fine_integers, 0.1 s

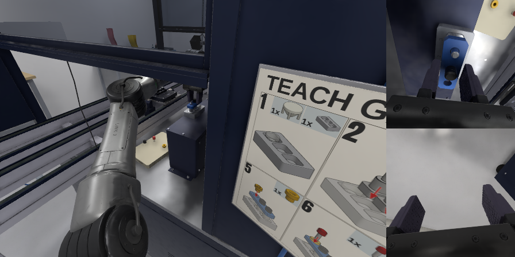R 221 -130 629, 0 0 -100, 0 100 0, 94. L 240 817 1063, 0 0 -100, -81 58 0, 34. Base. Head 85 33. Camera 168 89 1376, 7 84 -54, 100 -9 0
22124,-12975,62869,4,31414,8,9400,24032,81714,106320,-14339,27950,0,3382,0,0,0,14827,5745

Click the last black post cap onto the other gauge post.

22134,-12960,62870,4,31414,7,9400,24033,81714,106920,-14339,27955,5,3382,-1,-1,-4,14823,5748
